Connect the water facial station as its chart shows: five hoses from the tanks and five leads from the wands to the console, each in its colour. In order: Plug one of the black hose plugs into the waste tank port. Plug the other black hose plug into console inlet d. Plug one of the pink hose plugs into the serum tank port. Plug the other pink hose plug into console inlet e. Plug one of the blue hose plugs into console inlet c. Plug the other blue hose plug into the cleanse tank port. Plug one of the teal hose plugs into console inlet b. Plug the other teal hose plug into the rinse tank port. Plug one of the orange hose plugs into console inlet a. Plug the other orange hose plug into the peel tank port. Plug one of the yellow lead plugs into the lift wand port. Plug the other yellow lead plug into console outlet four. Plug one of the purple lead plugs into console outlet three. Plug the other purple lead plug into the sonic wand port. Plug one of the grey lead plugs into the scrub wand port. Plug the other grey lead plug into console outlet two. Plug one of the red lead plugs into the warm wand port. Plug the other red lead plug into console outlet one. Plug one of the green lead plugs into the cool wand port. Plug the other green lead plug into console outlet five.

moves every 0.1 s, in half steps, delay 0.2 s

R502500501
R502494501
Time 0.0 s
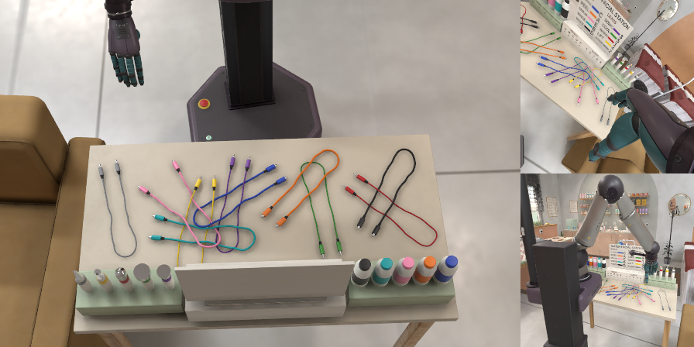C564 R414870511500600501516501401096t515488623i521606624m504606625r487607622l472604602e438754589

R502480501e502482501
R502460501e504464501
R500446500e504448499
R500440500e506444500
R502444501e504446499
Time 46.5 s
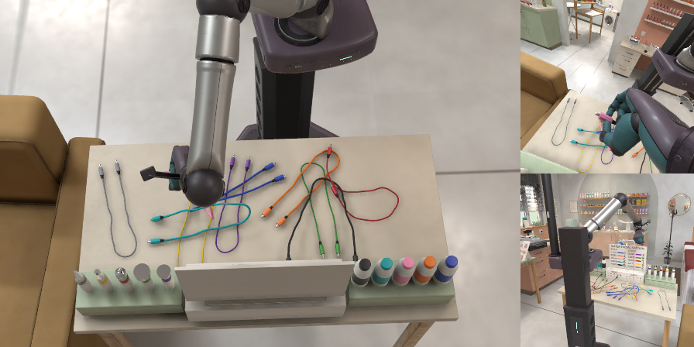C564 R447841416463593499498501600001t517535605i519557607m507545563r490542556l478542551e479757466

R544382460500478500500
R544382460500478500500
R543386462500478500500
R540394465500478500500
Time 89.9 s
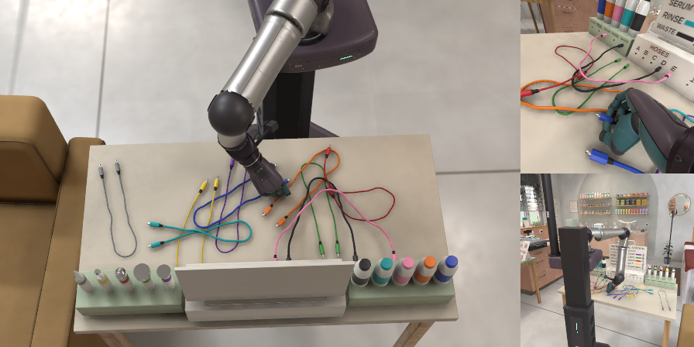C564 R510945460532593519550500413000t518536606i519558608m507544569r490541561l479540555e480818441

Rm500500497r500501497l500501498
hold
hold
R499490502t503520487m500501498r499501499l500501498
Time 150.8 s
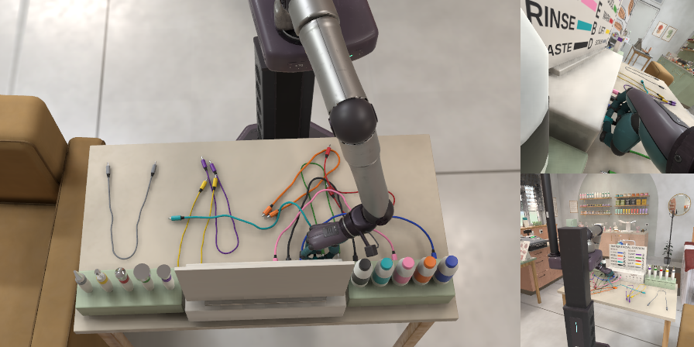C564 R530937398479593469403477496001t516535606i518557609m507545562r490543556l478542551e544814434

R496500499
R497500503
R497500503
hold
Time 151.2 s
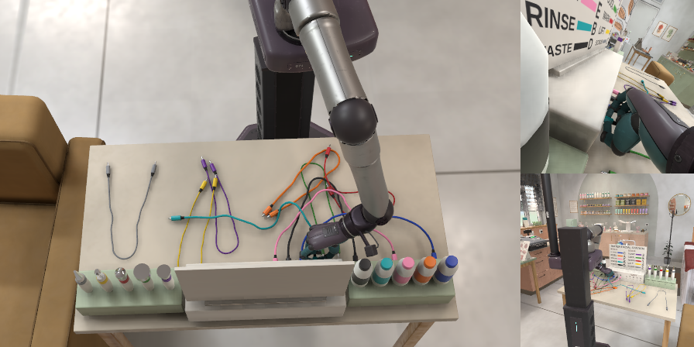C564 R530937398479593469403477496001t516535606i518557609m507545562r490543556l478542551e544814434

hold
R497498501
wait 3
Rt503518489i504482488
Rt501508496i502492496
Rt500499500i500501500
Rt500497500i499503500
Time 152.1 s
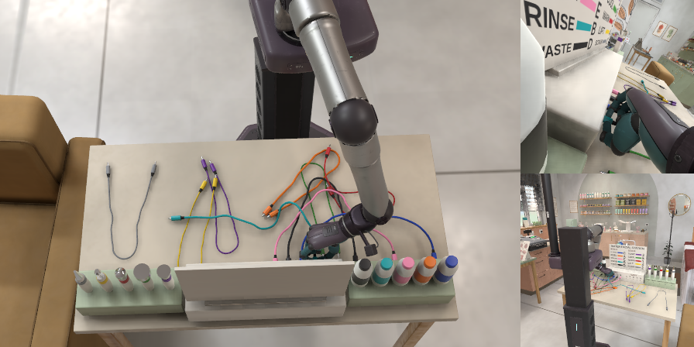C564 R529937399479593469403477496001t516535606i519557609m507545562r490543556l478542551e544814434

Rt500495500i499505500
Rt500492500i499510499m500499504r500498504l500499503
Rt500494501i499508499m500498507r500499503
Rt501498500i500504499m500499508r500498507l501498506
R499498504t501501500m499500506l501499503
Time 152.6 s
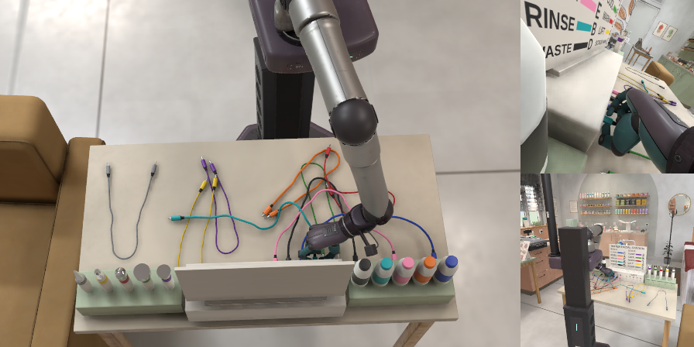C564 R529937398479593469403477496010t516529606i518563609m507545563r490542557l478541552e544814434

R502486505i500499500m499500504r500500504l500500503
R505472510m500500503r500500502l500500502
R502454524500502494500m500500502r500500502
R492444540500504487500
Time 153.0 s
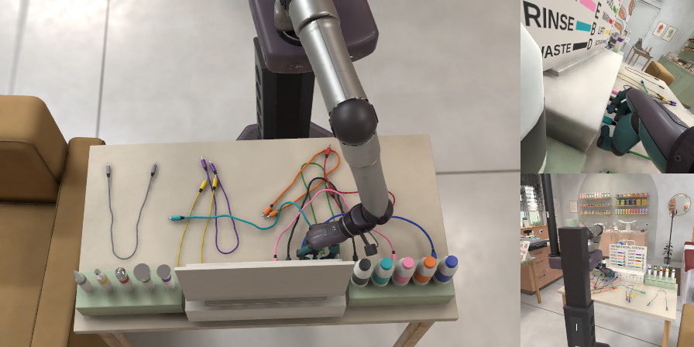C564 R529936399479593469403477496013t517527607i518567608m506543572r490541563l478540557e544813434

R462442552499518485500r500500501l501500501
R426446559497536484500
R395454556496552488500
R381462549496560492500
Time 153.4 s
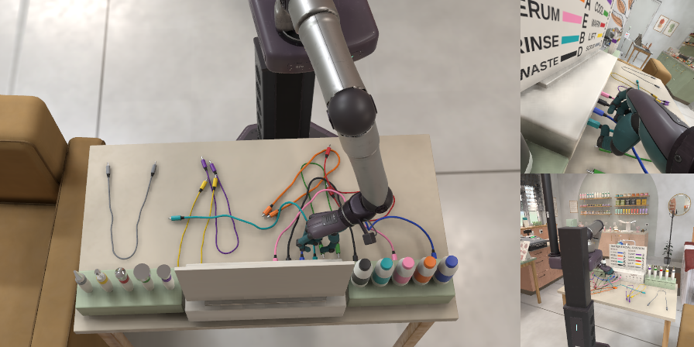C564 R529928404483594469402482499013t517527607i517567608m506543574r490541565l478540559e541802434

R376472545497564497500
R375478543496566499500
R375486543496566499500
R373494540496566499500
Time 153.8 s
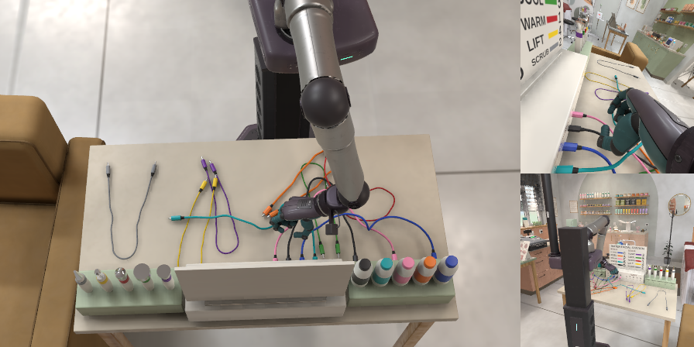C564 R510921413479594473406488532013t517528607i517567608m506543574r490541566l479540559e526793433

R373504540496566499500
R375512541496566501500
R376520543494566500500
R376526543494566500500
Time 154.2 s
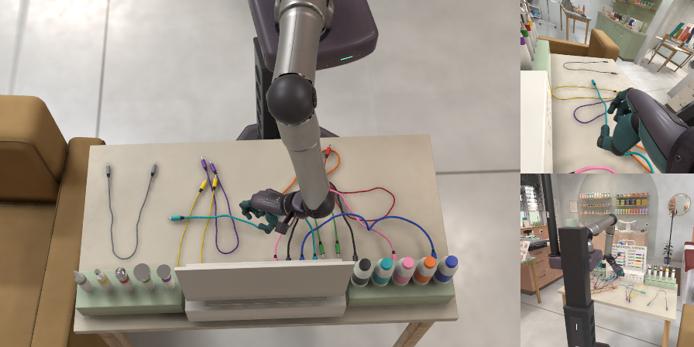C564 R488920420471594481425490566013t517528607i517567608m506543574r490541566l479540559e509792434

R376532543493566502500
R377538541493566502500
R382540539493562502500
R390538535495556502500
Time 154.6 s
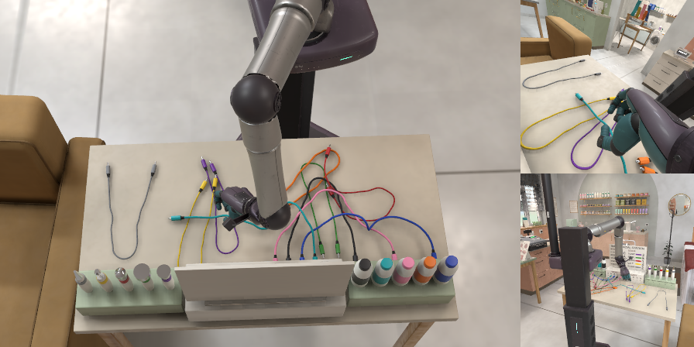C564 R466924427464593490457493590013t517528607i517567608m506543574r490541566l479540559e491797438

R411532530495544502500
R437524522497532501500
R466514513497520501500
hold
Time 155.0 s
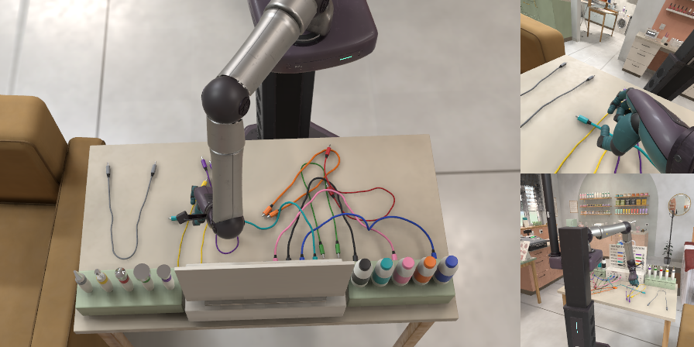C564 R447931434461592500490495599013t517528607i517567608m506543574r490541566l479540559e477807443

R497500503
hold
hold
hold
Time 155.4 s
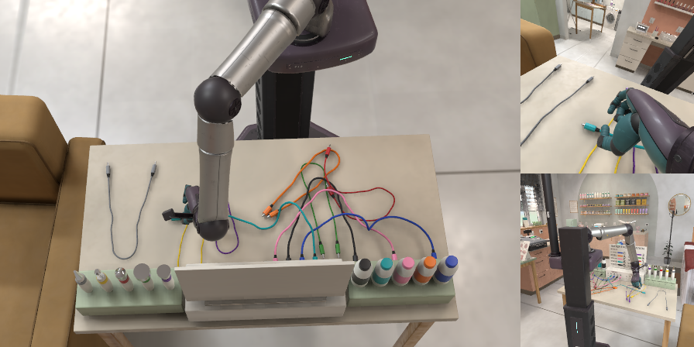C564 R442933435461592503499496600013t517528607i517567608m506543574r490541566l479540559e473810445

hold
R504498501
hold
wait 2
R489514496498500499500
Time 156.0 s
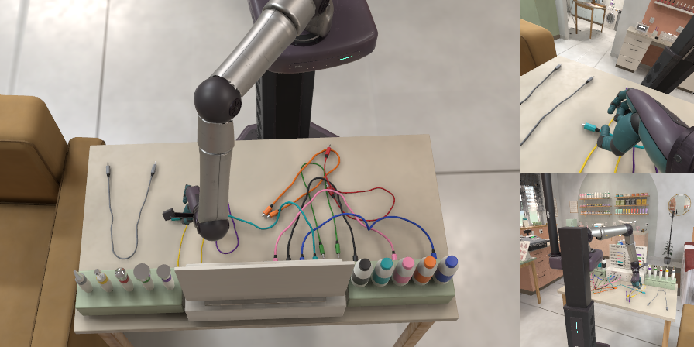C564 R442933435461592503499496600013t517528607i517567608m506543574r490541566l479540559e473810445

R475534491
R467552491498498499500
R470562494498498499500
R480554497
R492540499
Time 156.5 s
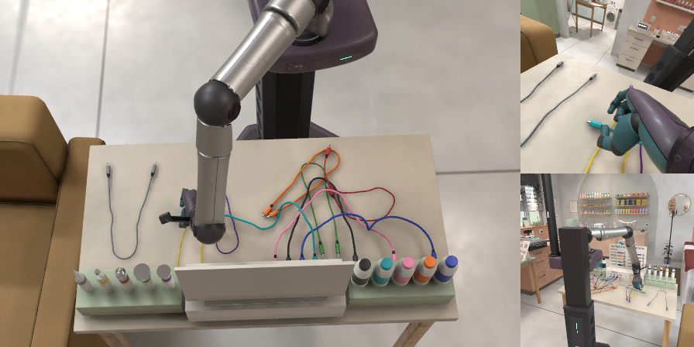C564 R439937434462592502498497600013t517528607i517567608m506543574r490541566l479540559e472815446

R497520501
hold
hold
R501500503
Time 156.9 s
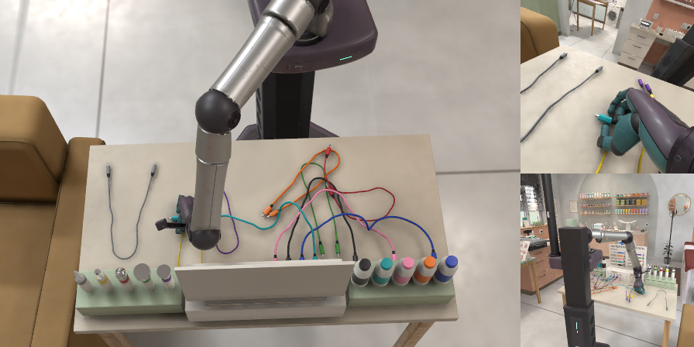C564 R437945433462592502498497600013t517528607i517567608m506543574r490541566l479540559e472824447

hold
hold
hold
Rt500505500i500495500
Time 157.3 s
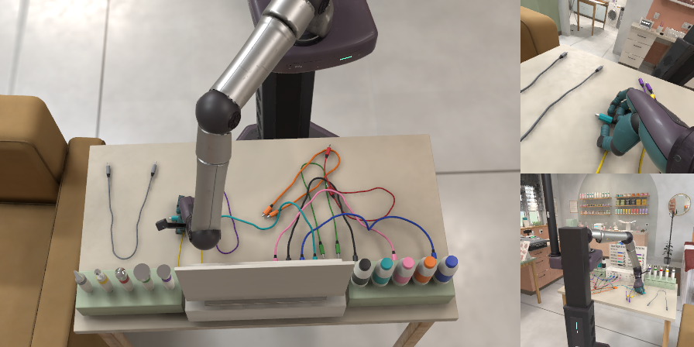C564 R436946433462592501498498600013t517528607i517567608m506543574r490541566l479540559e472824447

Ri501495500
Ri501495500
Ri501495500
Rt500501500i500495500
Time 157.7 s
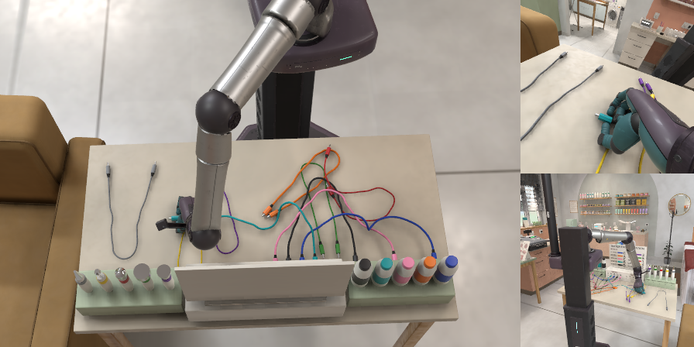C564 R436946433462592501498498600007t518531607i518563608m506543574r490541566l479540559e472824447

Rt500502500i500494500
Rt500501499i500496498
R500500500t501510494i502490493m500500498r500500498l500500498
Rt502517490i504484488m500500497r500500497
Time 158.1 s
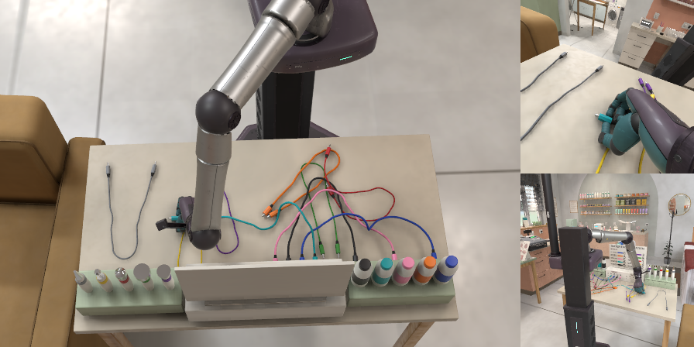C564 R437946433462592501498498600003t518533607i518558609m506543574r490541566l479540559e472824447

R501502503t502521488i504481487m500500497r500500497l501500497
R501502503m500500497r500500497
R501502503t502516492i503484491m500500497r500500497l501501498
R501502503t501511495i502488494m500500497r500500497l500500498
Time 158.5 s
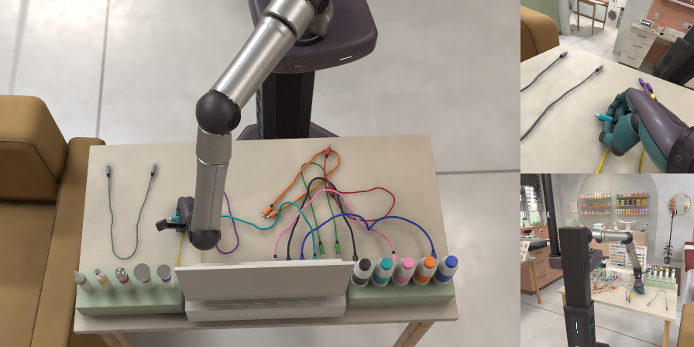C564 R436946433462592501498498600000t517535605i519557607m506543571r490541563l479540556e473825447

Rt502513493i503486492m500500497l500500498
Rt502515492i503484490m500500497r500501497l500500498
Rt502517490i504482488m500500497l500501498
Rt502519489i504481487m500500497r500501498l500501498
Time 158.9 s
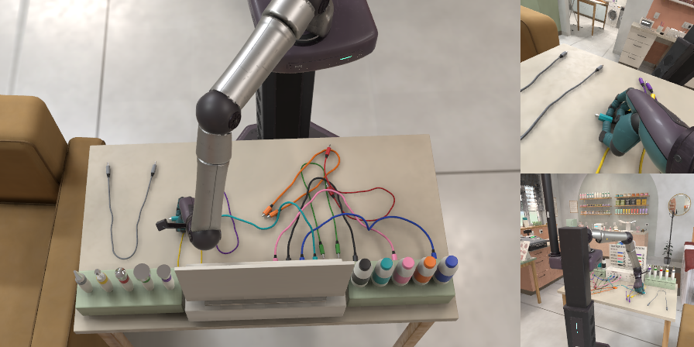C564 R436946433462592501498498600001t518535605i518557607m506543567r490540560l479540554e473825447

Rm500501498r500501498
Rl500501499
Rm500501499r500501499
hold
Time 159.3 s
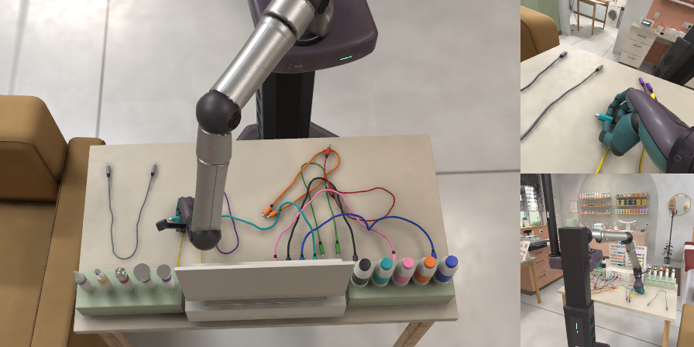C564 R436946433462592501498498600001t518535605i519557607m506544563r490542557l478541552e473825447

hold
R504484501
R508462501
R524430498500498500500t502517490i503482488
R544404496500492500500t502513493i503486492m500501499r499501499l500500499
R565384497500484500500t501509496i501490495l500501499
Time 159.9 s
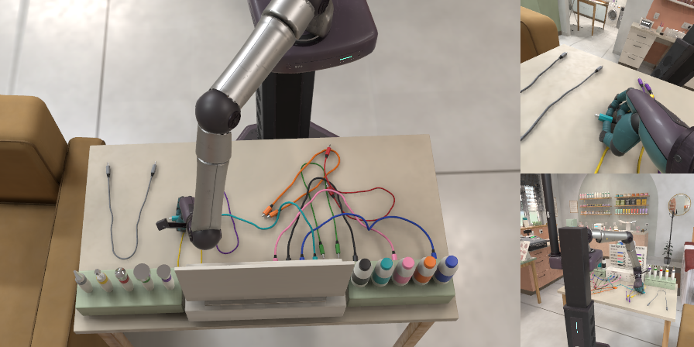C564 R437944433462592501498498600001t517535605i519557607m506545563r490542556l478542551e472822446

R578370500500476500500i502489494l500500499
R587364501500470500500t501511494i503487492
R591362500501466498500t501514492i503485491l501500500
R594364504503466499500t502516491i504484489m500499501
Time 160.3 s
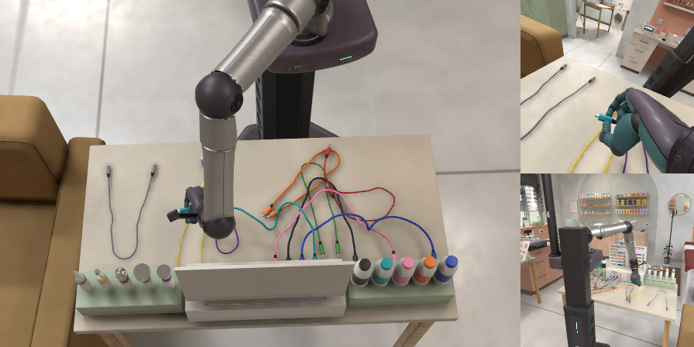C564 R446926432462592498490498599002t517534606i518557608m506546562r489543555l478542550e475802445

R598368505502466501500t502518490i504482488
R607376508500466500500t503519488i504481486l500500501
R618384508500464500500
R626394511501464498500
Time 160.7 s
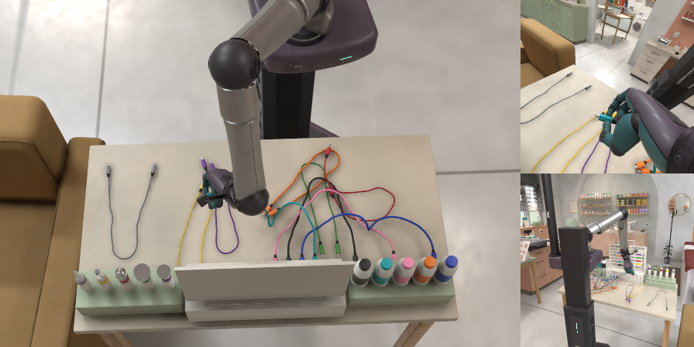C564 R462903432464593490469498595001t517535606i518557608m506545563r489543555l478542550e485777447

R632402511503464499500i504481487
R638412513503466499500
R641422514500466500500
R645432515500464500500
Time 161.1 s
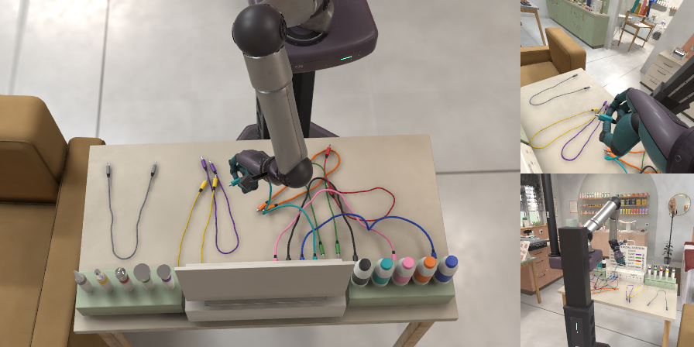C564 R484884433467593482450498586001t517535605i519557607m506545563r489543556l478542551e497759453

R650442515500464500500
R656462515501462498500
R659484514501460498500
R654518514501460498500
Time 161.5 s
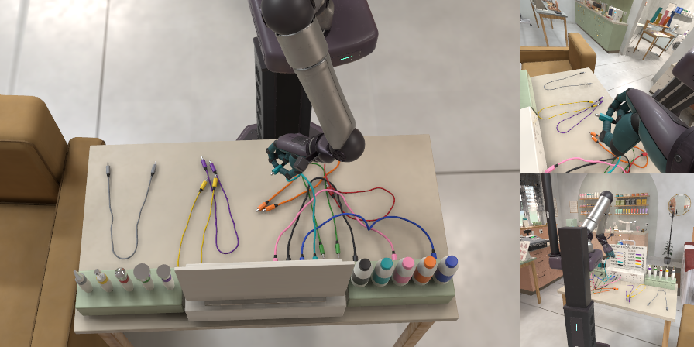C564 R509871434471593476432498574001t517535605i519557607m506545563r489543556l478542551e510750458

R647546512501460498500t502515492i504484490
R633578507501462498500t501511495i502488493m500501499r500501499l500500499
R620600502501462498500t501508496i502490495
R603616490501462498500t501509495l501500500
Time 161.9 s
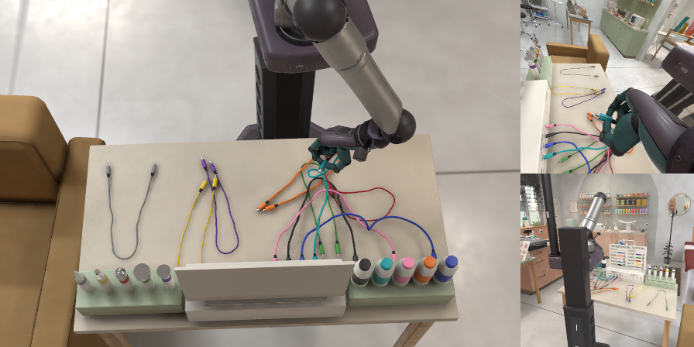C564 R536872436478593470417498556001t517535605i518557608m506545563r489543556l478542551e525754454

R589624476501462498500t502512494i498488493r500499500
R574630458499462497500t503514492i502485491m500499501
R561634443499462497500t503516491i501484489
R546634429499464497500t505518489i500483488
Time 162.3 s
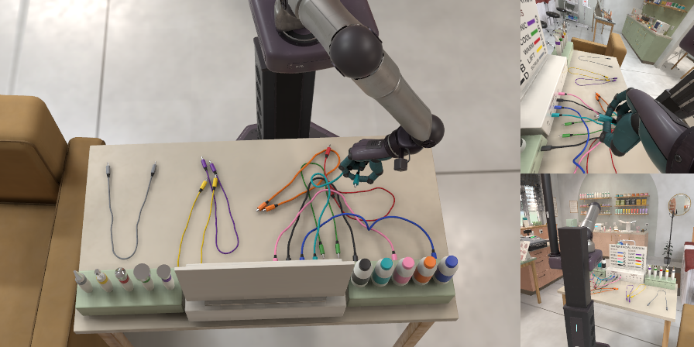C564 R556891434485593467407498536002t516535606i521557608m506546562r490544555l478542550e543771445

R535634419499464497500t505520487i504481486
R526628416499466497500i504481487
R519622416501470498500
R513602426501476498500
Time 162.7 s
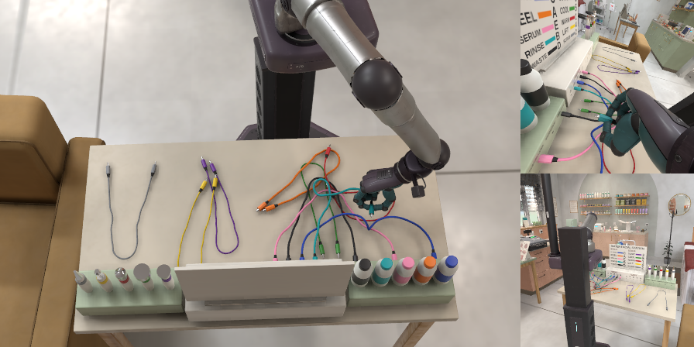C564 R566914423493593465401499515001t517535606i519556608m506545563r490543555l478542550e554792440

R507582439499484497500
R502560452
R498544463499496497500t504521487i504480486
R497526478
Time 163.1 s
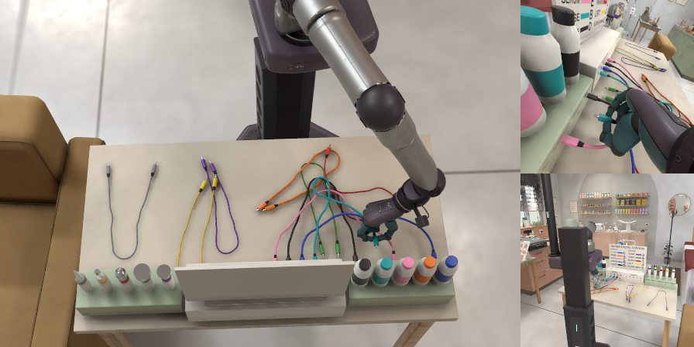C564 R570933410499594465400499500001t517535606i519556608m506545563r490543555l478542550e558809439

hold
hold
hold
hold
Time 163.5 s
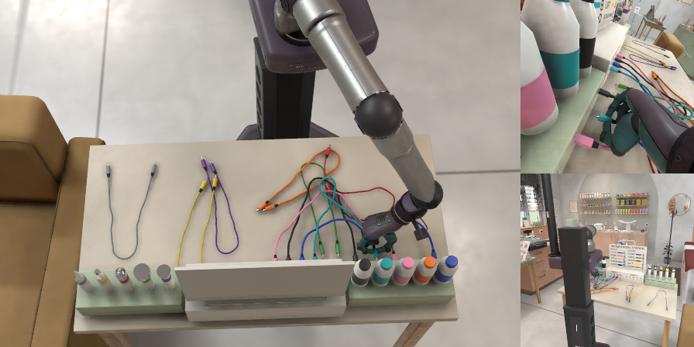C564 R570939405501593464400500498001t516535606i519556608m506545563r490543555l478542550e558815439

hold
hold
R496500501
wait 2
R497498501
hold
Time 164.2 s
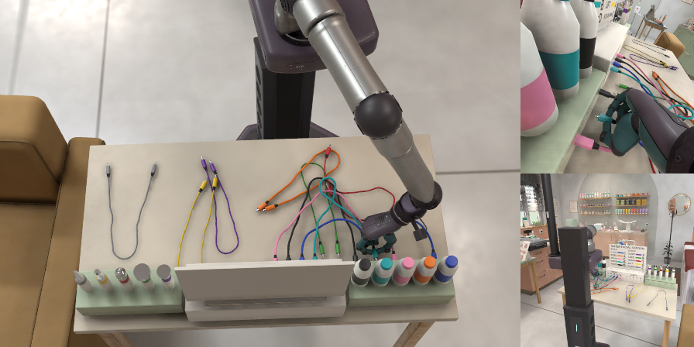C564 R570940405501593464400500498001t516535606i519556608m506545563r490543555l478542550e557815439

hold
R497482501
R497464503
R495446513498500499500
R494444523
R495476515496500499500
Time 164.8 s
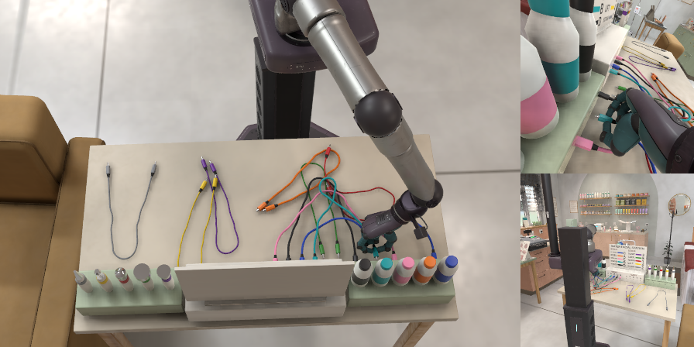C564 R570936405501593464400500498001t516535606i519556608m506545563r490543555l478542550e557813439

R496516501
R498540487
R498540480
R499524485
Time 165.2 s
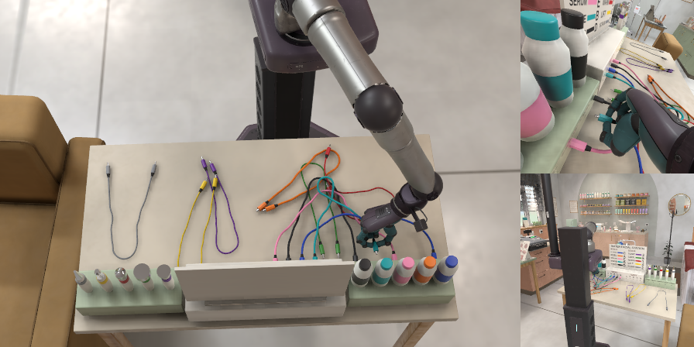C564 R569933407501593463400501498001t516535606i519556608m506545563r490543555l478542550e557808439

hold
R499502497
R497500501
hold
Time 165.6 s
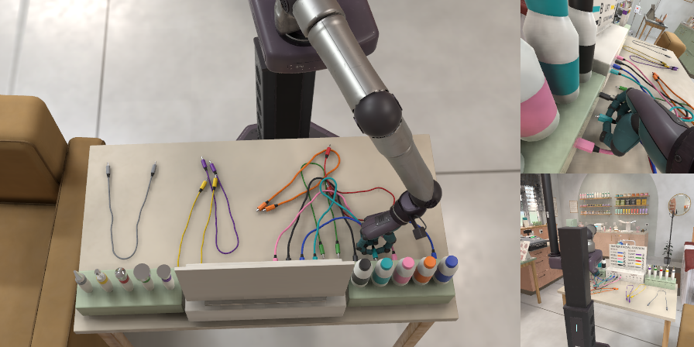C564 R569938404501593463400501498001t516535606i519556608m506545563r490543555l478542550e557814439

hold
R499492497500504500500
R503486492500508500500
R501486490
R500490489
R499496491
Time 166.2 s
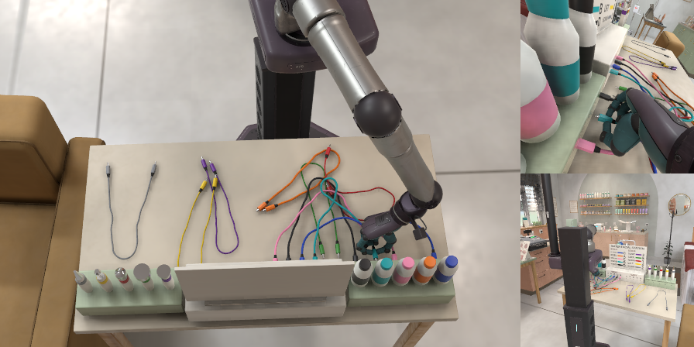C564 R569937404500593463400501500001t516535606i519556608m506545563r490543555l478542550e557814439

R499498491
R501498492
R501498492
R501498492
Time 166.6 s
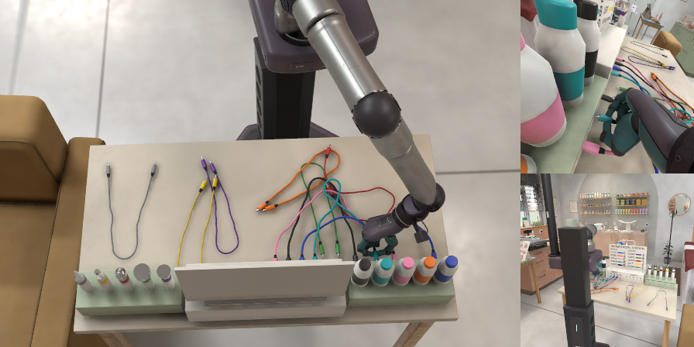C564 R570936402500593463400500502001t516535606i519556608m506545563r490543555l478542550e556814439

hold
hold
hold
hold
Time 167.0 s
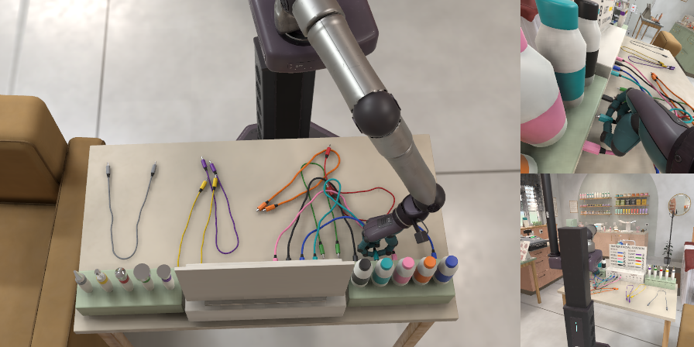C564 R570936402500593463400500502001t516535606i519557608m506545563r490543555l478542550e556814439

R500498494
R501496496
R501496498
R498496499
R496498499
R496500501
R497502503
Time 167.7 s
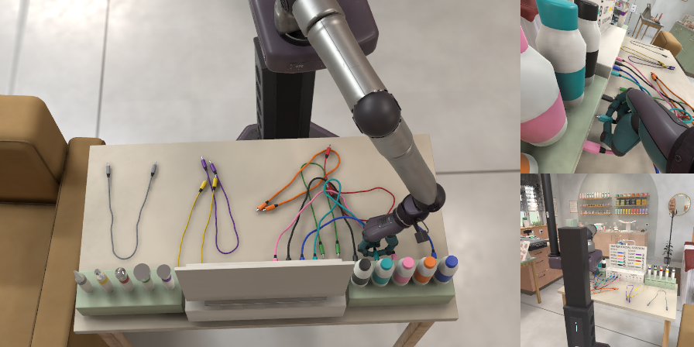C564 R570936402500593463400500502001t516535606i519556608m506545563r490543555l478542550e556814439

R497502501
R497500501
R499500504
R499498502
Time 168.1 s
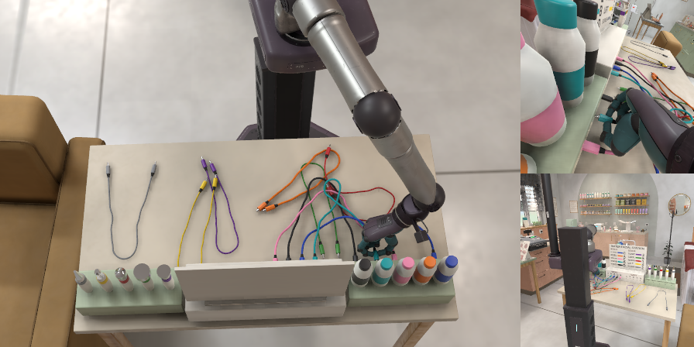C564 R570936402500593463400500502001t516535606i519556608m506545563r490543555l478542550e556814439

R499498497
R499498496
R498498493
hold
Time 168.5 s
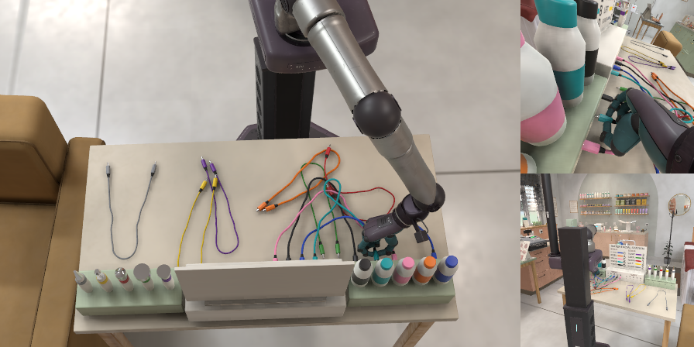C564 R570936402500593463400500502001t516535606i519556608m506545563r490543555l478542550e557814439

R499498496
R501498498
R502494501
R501494498
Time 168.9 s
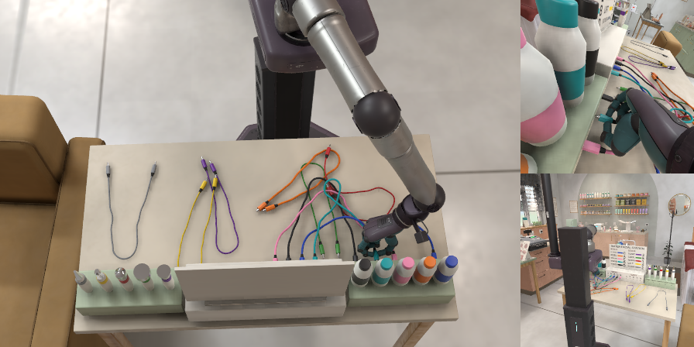C564 R570936402500593463400500502001t516535606i519557608m506545563r490543555l478542550e556814439

R500494500
R497494501
R496496501
R495496502
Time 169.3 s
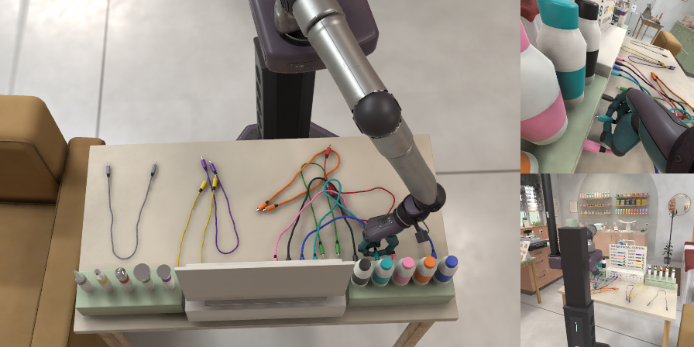C564 R570936402500593463400500502001t516535606i519556608m506545563r490543555l478542550e557814439

R493496502
R494498500
R496498499
R497500497
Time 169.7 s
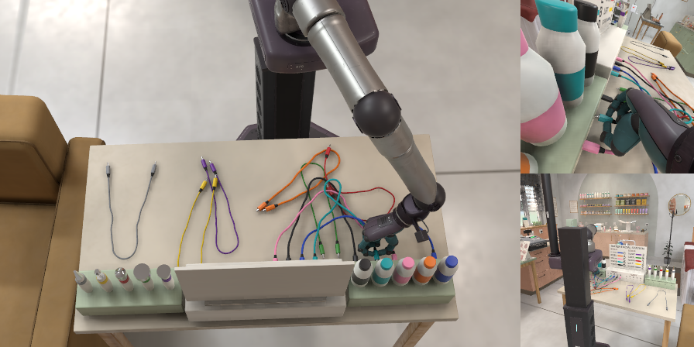C564 R570936402500593463400501502001t516535606i519556608m506545563r490543555l478542550e556813439

hold
R499498496
hold
R498500499
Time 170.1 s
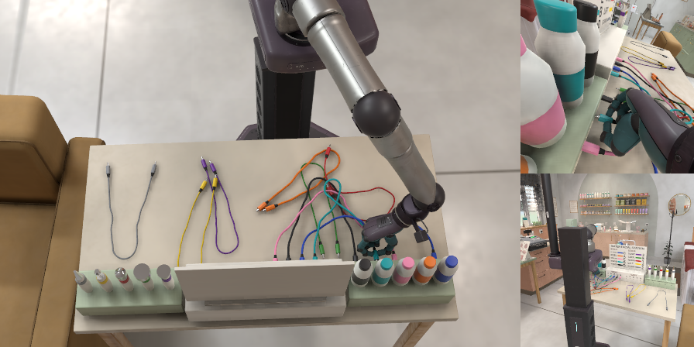C564 R570936402500593463400500502001t516535606i519556608m506545563r490543555l478542550e556813438

R496500501
hold
R497502501
R497502503
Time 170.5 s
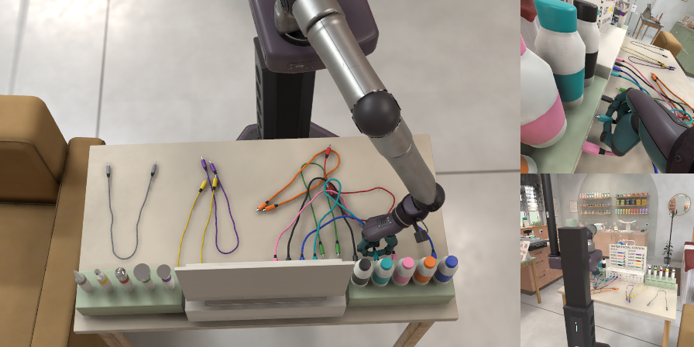C564 R569936402500593462400501502001t516535606i519556608m506545563r490543555l478542550e556813438

R496502501
R497500497
hold
hold
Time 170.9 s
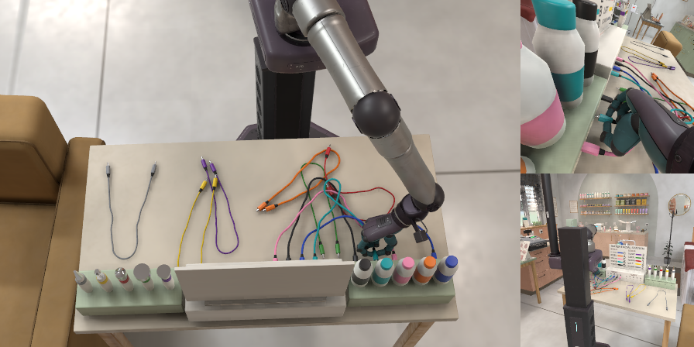C564 R569936402500593462400501502001t516535606i519556608m506545563r490543555l478542550e556813438

R499496497
R499498497
R500500500
hold
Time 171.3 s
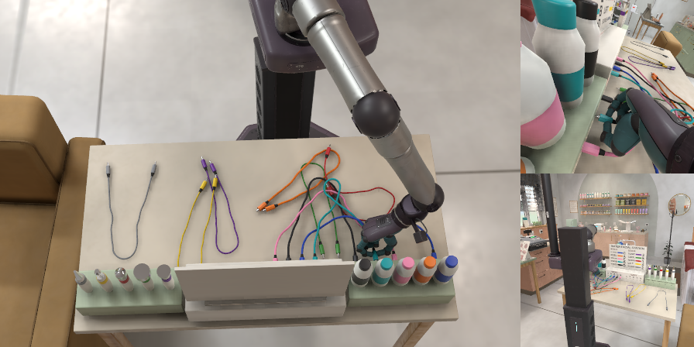C564 R569936402500593463400500502001t516535606i519556608m506545563r490543555l478542550e556814438

R499502502
R501502503
hold
R501500498
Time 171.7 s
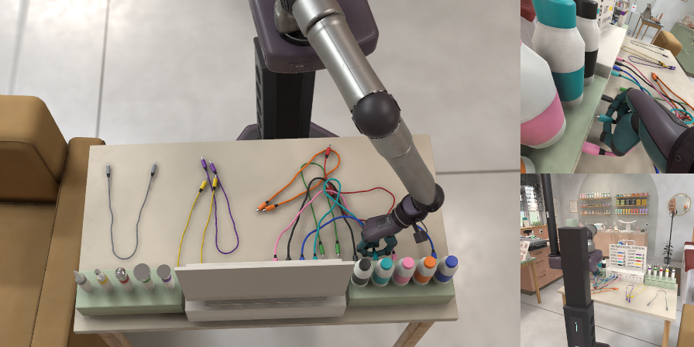C564 R569937402500593462400500502001t516535606i519556608m506545563r490543555l478542550e556814438

R499498497
hold
R498498495
hold
R499496497
